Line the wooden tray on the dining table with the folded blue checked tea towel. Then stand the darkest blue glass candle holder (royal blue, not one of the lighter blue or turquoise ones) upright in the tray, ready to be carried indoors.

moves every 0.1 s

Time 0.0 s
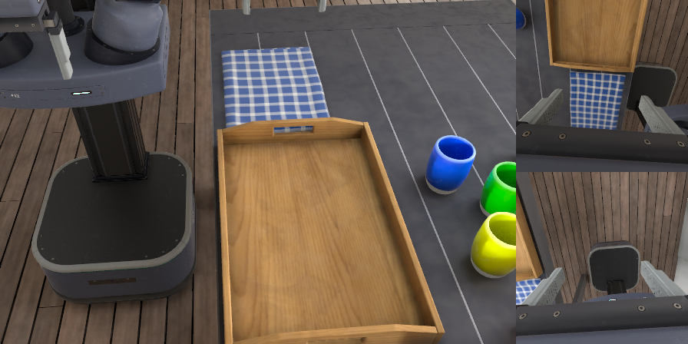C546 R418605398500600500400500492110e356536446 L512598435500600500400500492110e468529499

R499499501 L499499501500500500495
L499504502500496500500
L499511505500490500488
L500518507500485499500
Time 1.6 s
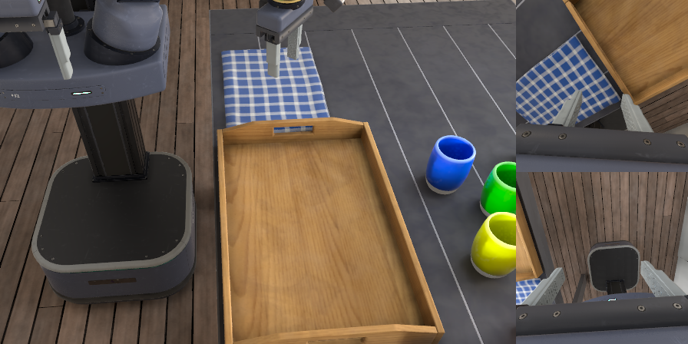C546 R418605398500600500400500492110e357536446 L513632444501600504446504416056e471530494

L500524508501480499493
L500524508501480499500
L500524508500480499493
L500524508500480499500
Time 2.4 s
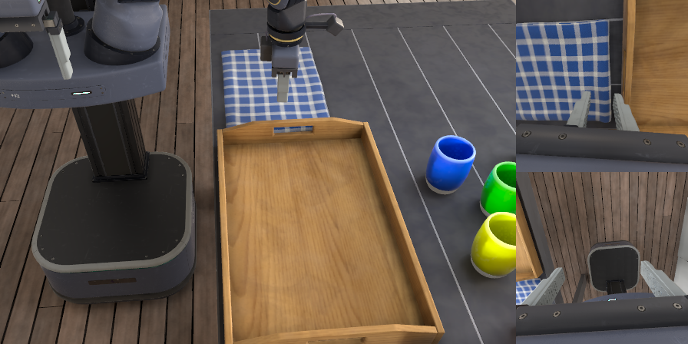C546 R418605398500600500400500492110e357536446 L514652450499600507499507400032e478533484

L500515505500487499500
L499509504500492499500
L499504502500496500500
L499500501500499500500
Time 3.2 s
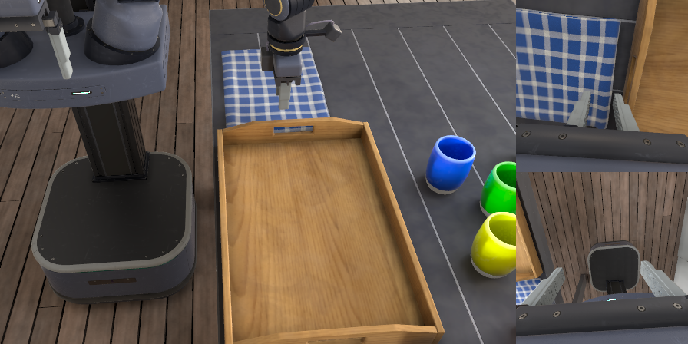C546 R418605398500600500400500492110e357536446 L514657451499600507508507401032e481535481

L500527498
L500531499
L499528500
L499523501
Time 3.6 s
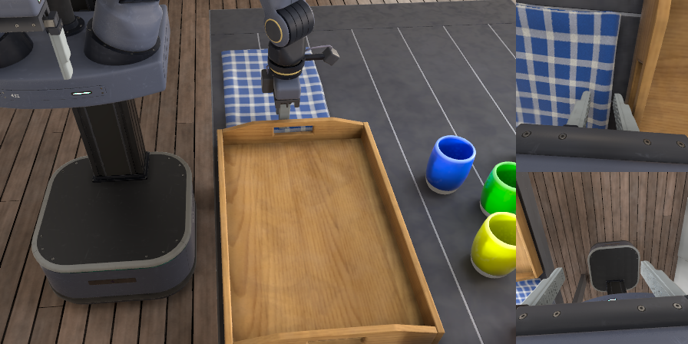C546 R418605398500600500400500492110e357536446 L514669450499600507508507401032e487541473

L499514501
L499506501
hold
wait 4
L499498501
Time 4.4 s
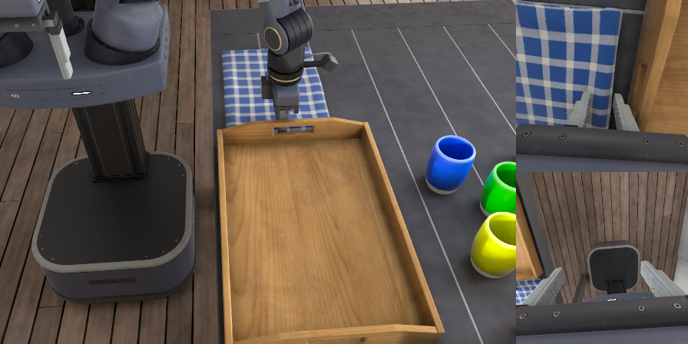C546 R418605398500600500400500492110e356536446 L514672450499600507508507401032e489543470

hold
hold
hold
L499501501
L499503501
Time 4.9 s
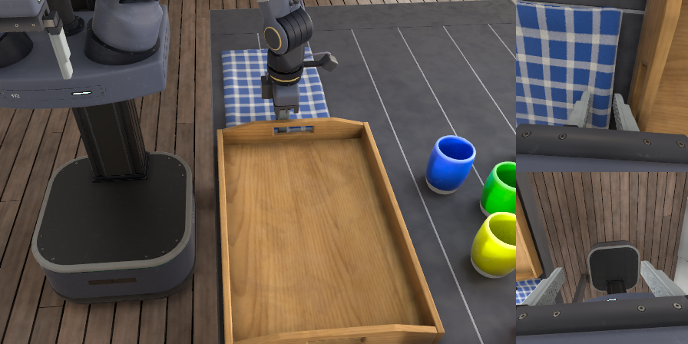C546 R418605398500600500400500492110e357536446 L514672450499600507508507401032e489543470

L499505501
L499505501
L499505501
L499505501
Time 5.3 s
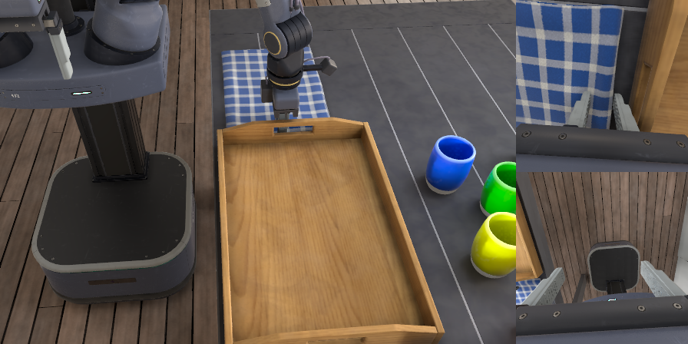C546 R418605398500600500400500492110e357536446 L514674450499600507508507401032e490545469

L499505501
L499499501
hold
hold
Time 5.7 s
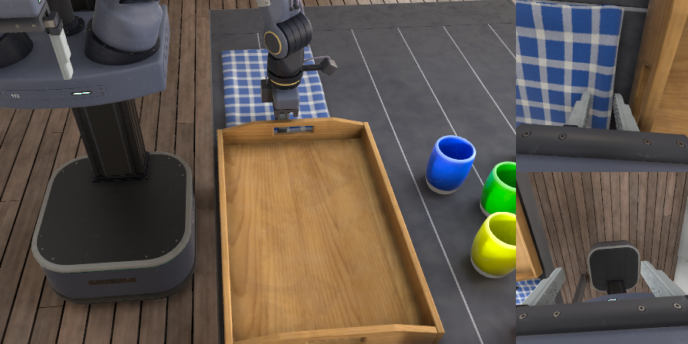C546 R418605398500600500400500492110e357536446 L514674450499600507508507401032e490545469

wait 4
L499501500
hold
hold
L499501501500500500490
L499501501500500500490
L499501501500500500490
hold
L499502501
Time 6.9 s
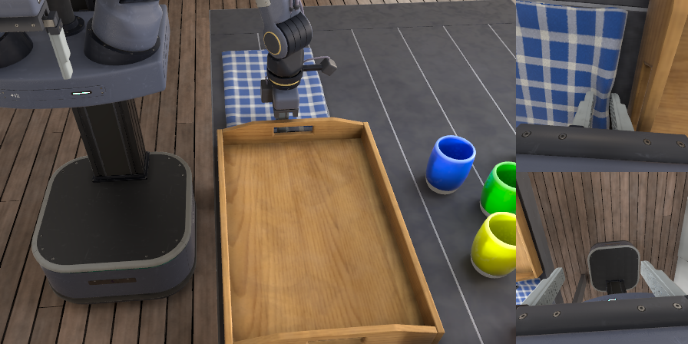C546 R418605398500600500400500492110e357536446 L514674450499600507508507401023e490545469

L499502501500500500490
L499501501500500500490
L499501501500500500490
L499502501500500500493
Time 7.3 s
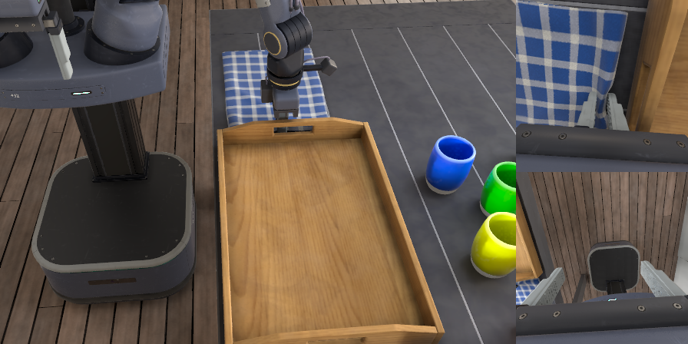C546 R418605398500600500400500492110e357536446 L514674450499600507508507401015e490545469

L499502501500500500493
L499501501500500500493
L499501502500500500495
L499502502500500500495
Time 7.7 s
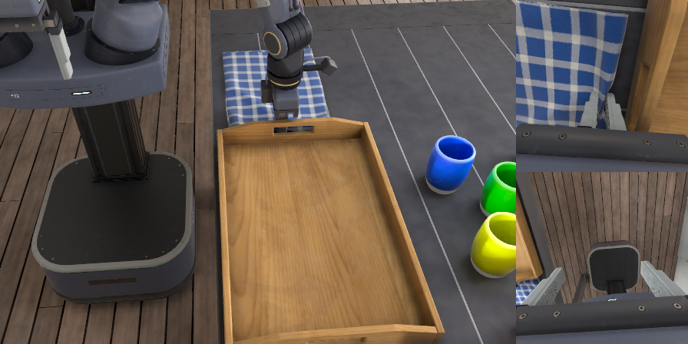C546 R418605398500600500400500492110e357536446 L514674450500600507508507401010e490545469

L499502502500500500495
hold
L499501502
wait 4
L499490498499500500500
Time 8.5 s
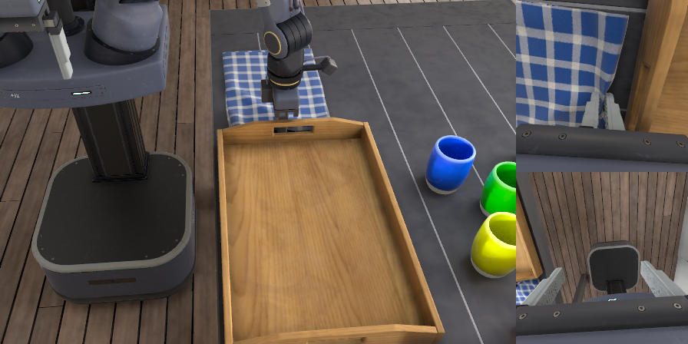C546 R418605398500600500400500492110e357536446 L514674450500600507508507401008e490545469

L499480496498500500500
L500468493
L500460491497500500500
L501452488497500500500
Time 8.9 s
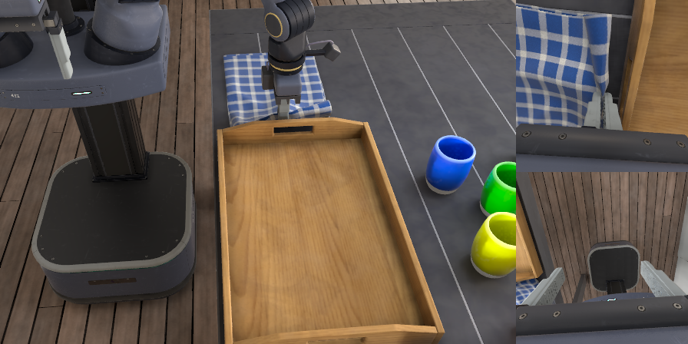C546 R418605398500600500400500492110e357536446 L515663447500600505508505400004e484538476

L501448487496500500500
L501445484496500499500
L501447482496500500500
L503451475497500500500
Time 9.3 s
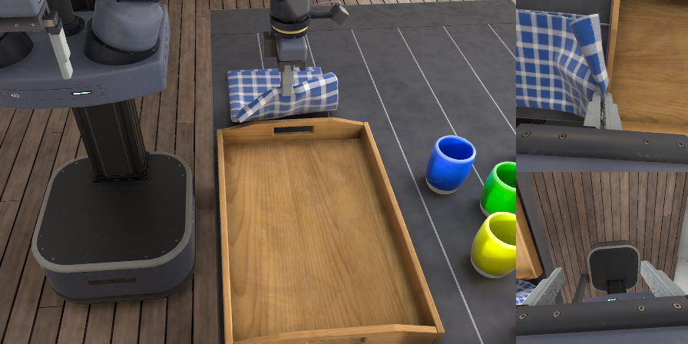C546 R418605398500600500400500492110e357536446 L515641441500600499508499400004e476532486

L505455467496500500500
L505465458496500500500
L507475452495500500500
L508485447495500500500
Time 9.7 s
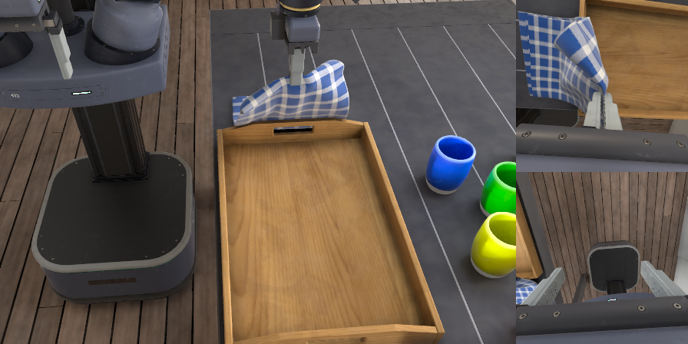C546 R418605398500600500400500492110e357536446 L518627425500600494508494401004e476532484

L508493445495500499500
L507499445496500499500
L507502445496500499500
L507506444495501500500
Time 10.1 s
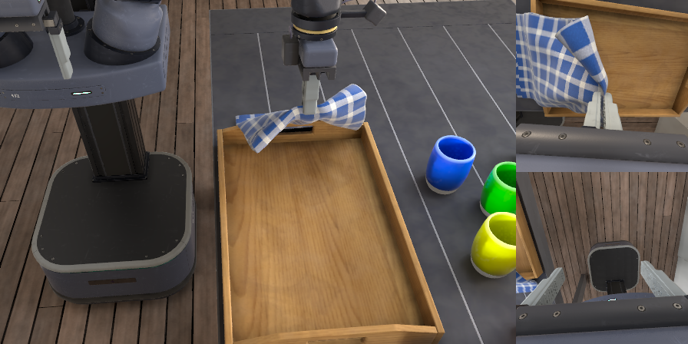C546 R418605398500600500400500492110e356536446 L522626402501599488508488401003e481538469

L507511446495500499500
L506516449496500498500
L505520449496500497500
L504525451496500497500
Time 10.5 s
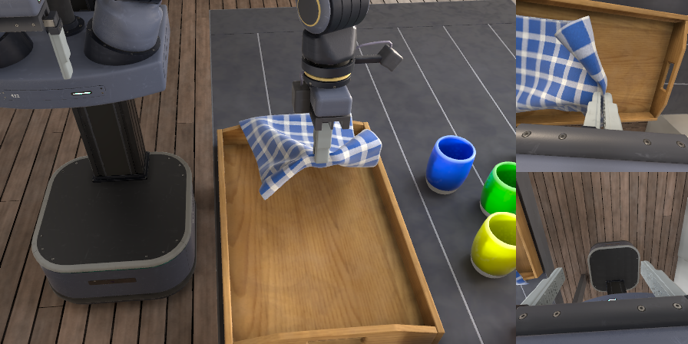C546 R418605398500600500400500492110e356536446 L526632380502599483508483402003e485549453

L503529452496500497500
L502531455497500497500
L502533457497500497500
L502533463497499497500
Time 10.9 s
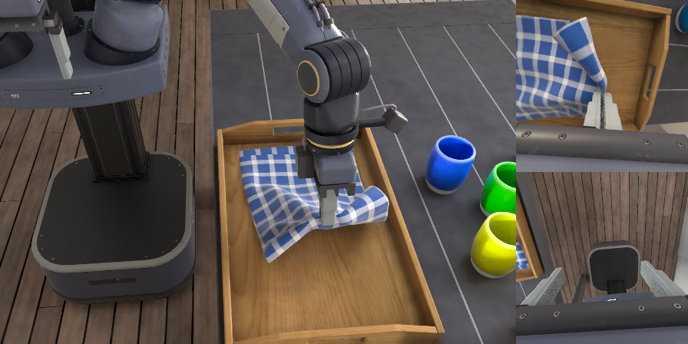C546 R418605398500600500400500492110e356536446 L527645361506598480507479402003e486565438

L502531472497499497500
L501528480
L501528485
L500528488
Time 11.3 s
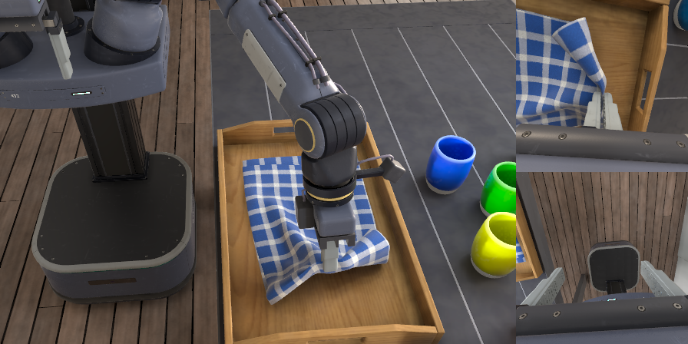C546 R418605398500600500400500492110e356536446 L528657351508597478507477403003e486578430

L500529491
L500526494
L500521496
L499512498
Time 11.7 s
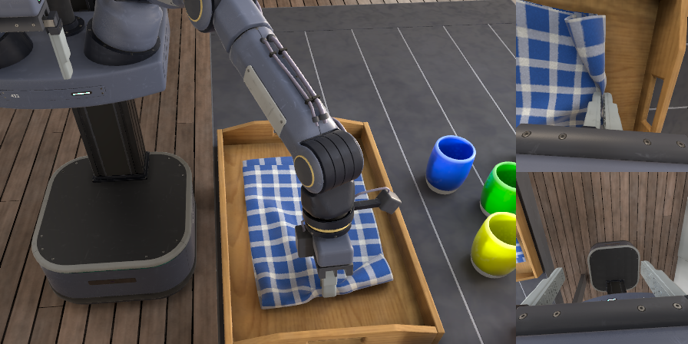C546 R418605398500600500400500492110e356536446 L529668348508597478507477403003e487589426

L499504500499500500500
hold
L499499502
hold
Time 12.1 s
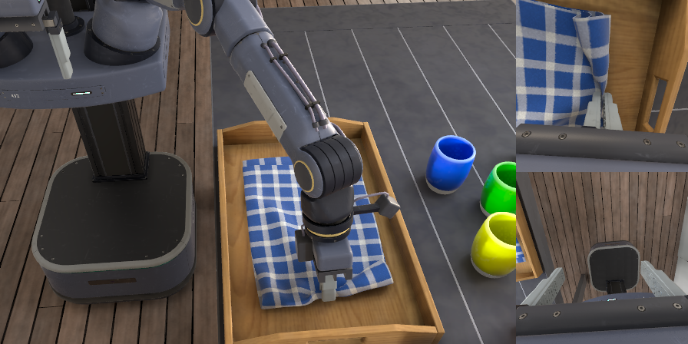C546 R418605398500600500400500492110e356536446 L529670347508597477507476403003e487589426

hold
L499499500500500500518
L499499499500500500527
L499498497
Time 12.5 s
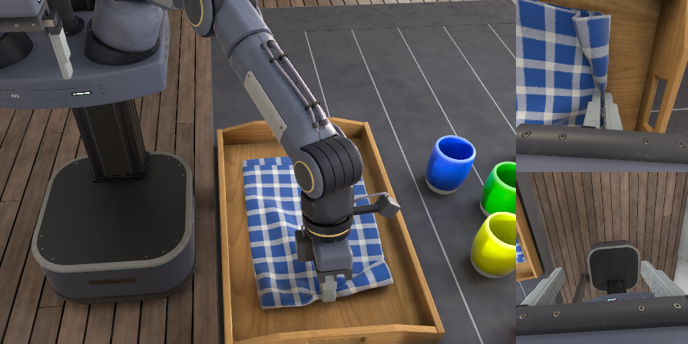C546 R418605398500600500400500492110e356536446 L529670347508597477507476403010e487590426

L499496496
L499495495
L499493496500500500506
L499481502
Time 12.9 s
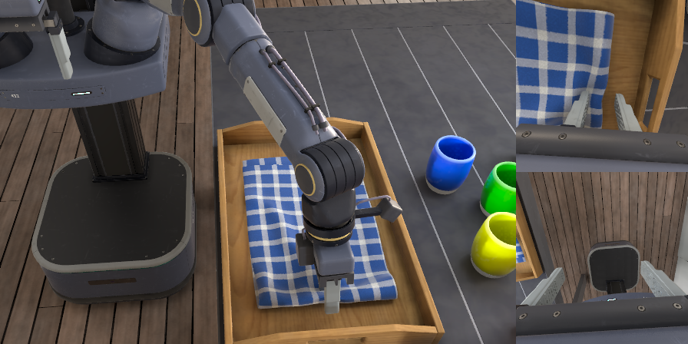C546 R418605398500600500400500492110e356536446 L529669345508597477507477403036e486593425

L499467508500500499507
L499453513
L501449518500501500512
L509449525501503499500e507462522
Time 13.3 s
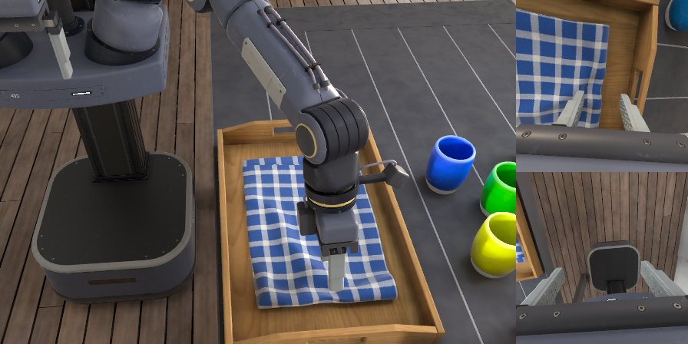C546 R418605398500600500400500492110e356536446 L529653349509597477507476403056e486578430

L518458533502505498512e510468525
L529471539503509496500
L537485543504512494511
L541493544505513494500
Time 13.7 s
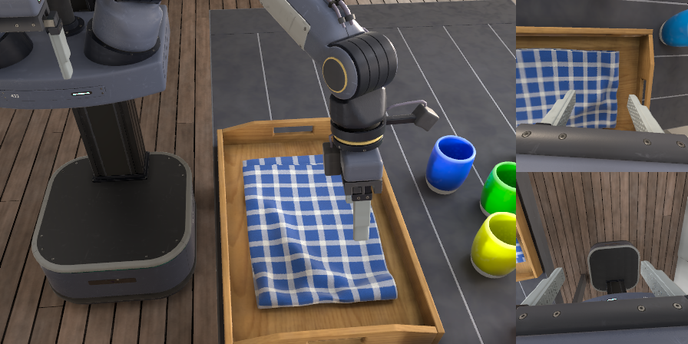C546 R418605398500600500400500492110e356536446 L540640364511597479494480402079e490567440

L541496544504512494511
L541497544504512494500
L541497544504512494511
L542497544504512494500
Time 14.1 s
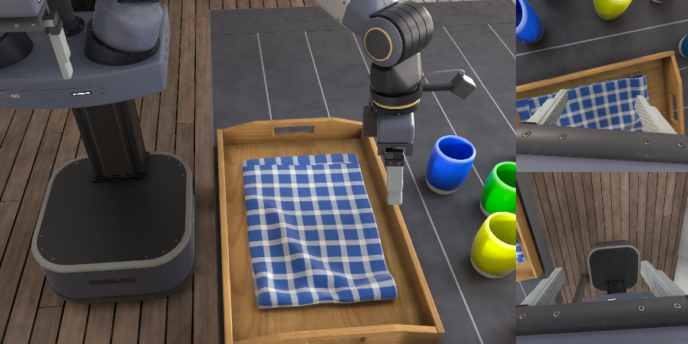C546 R418605398500600500400500492110e356536446 L557639382516597483476487404101e496564449

L541497543504512494509
L542499544504511494500
L540502542504511494500
L539506541504509495500
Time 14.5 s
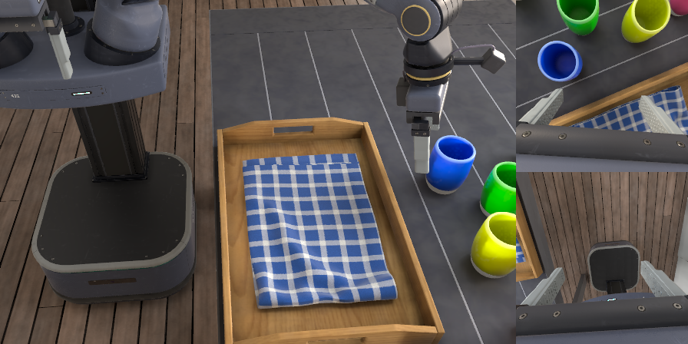C546 R418605398500600500400500492110e356536446 L574640400521597486459495409110e502565457

L533507534503507496500
L527508529502505497500
L520507523501504497500
L511503513
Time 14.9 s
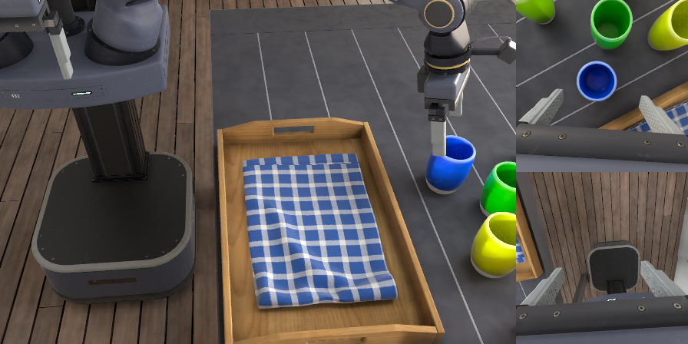C546 R418605398500600500400500492110e356536446 L585643412524596487452500412110e507568462

hold
L499498501500500500500
hold
L499500501
L501509499
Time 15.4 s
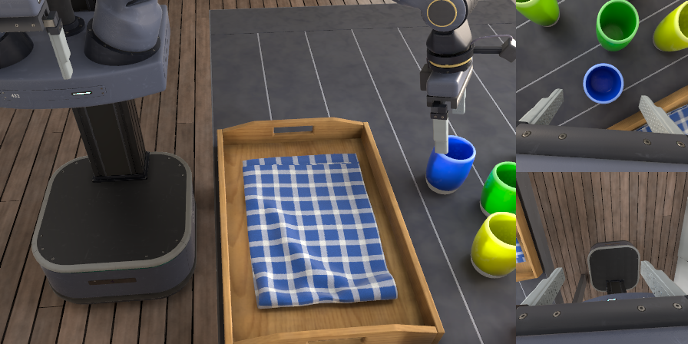C546 R418605398500600500400500492110e356536446 L587644413524596487451500413110e508569462

L503519498
L505529497
L507531496
L506530496
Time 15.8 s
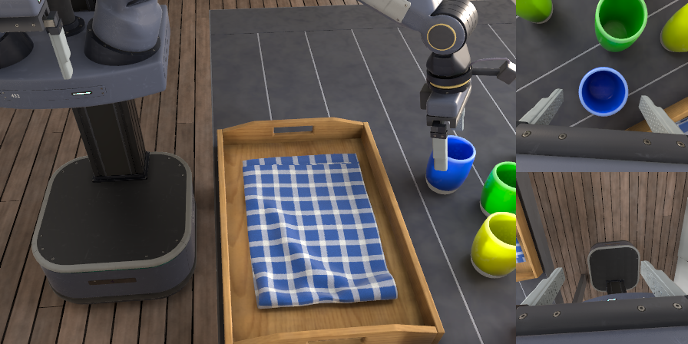C546 R418605398500600500400500492110e356536446 L589654412524596487451500413110e511576460

L505526496
L503521497
L503517498
L501509500
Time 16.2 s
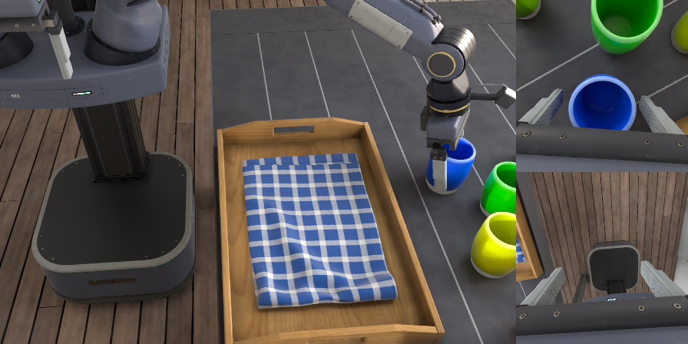C546 R418605398500600500400500492110e356536446 L591664410524596487451500413110e513585458

hold
hold
hold
hold
L499499501500500501460
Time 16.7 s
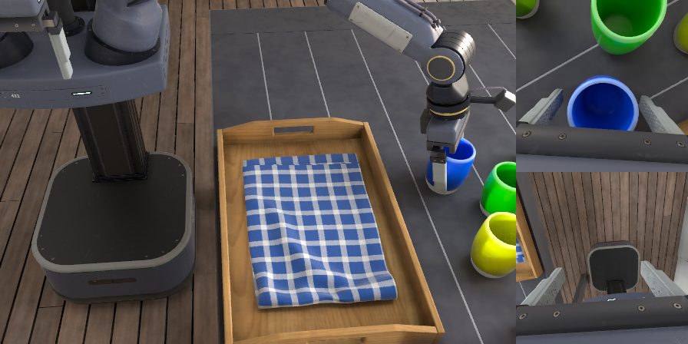C546 R418605398500600500400500492110e356536446 L591665410524596487451500413110e513585458

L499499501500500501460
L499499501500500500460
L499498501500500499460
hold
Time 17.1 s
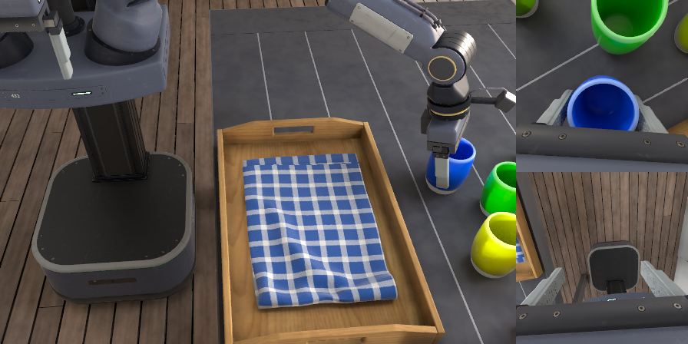C546 R418605398500600500400500492110e356536446 L591665410524596487451500413074e513586458

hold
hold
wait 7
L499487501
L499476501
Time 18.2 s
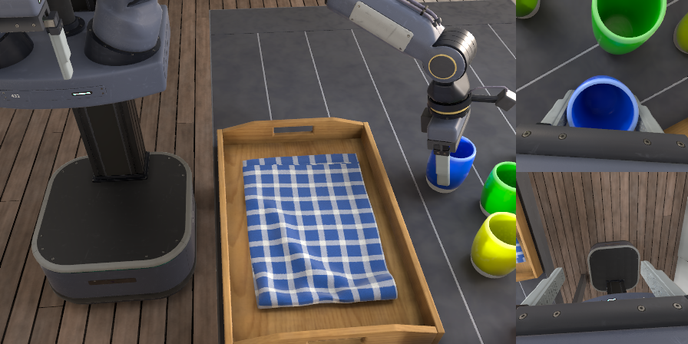C546 R418605398500600500400500492110e356536446 L591663410524596487451500413074e513585458

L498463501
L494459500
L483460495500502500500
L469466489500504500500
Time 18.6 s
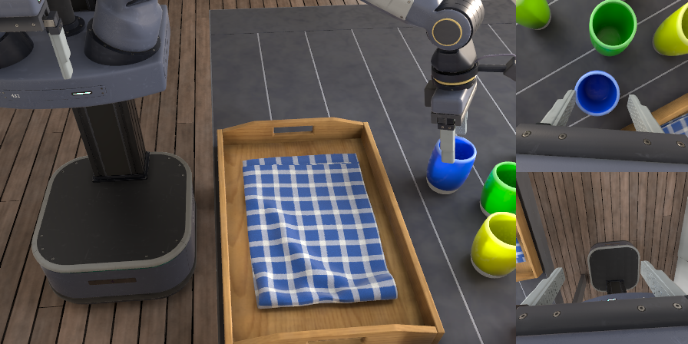C546 R418605398500600500400500492110e356536446 L587648409524596487450500413075e510576459

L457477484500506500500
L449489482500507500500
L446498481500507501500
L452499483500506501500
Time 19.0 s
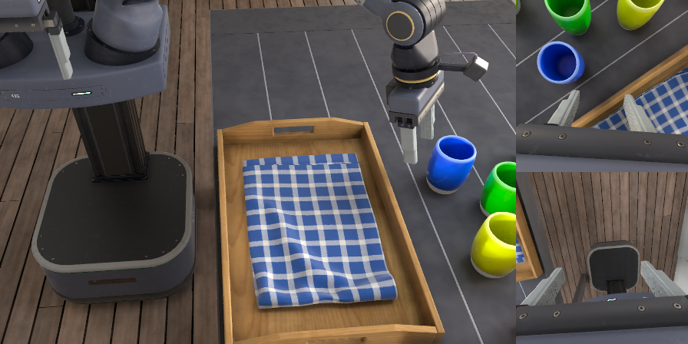C546 R418605398500600500400500492110e356536446 L568643401523596484442500418063e501560460

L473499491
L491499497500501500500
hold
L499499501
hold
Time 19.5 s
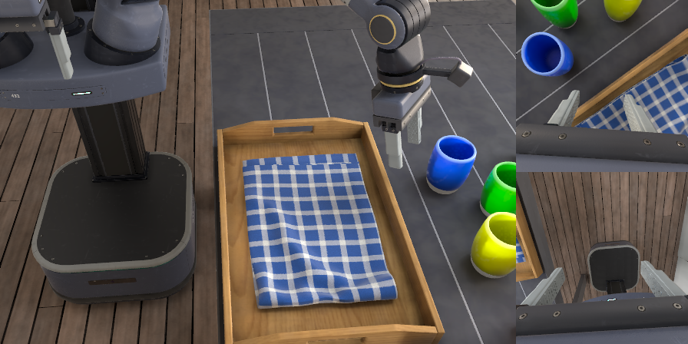C546 R418605398500600500400500492110e356536446 L563643399522596484441500420063e498557459

hold
L510499507500498500511
L521499514500497500526
L530499519500495500500
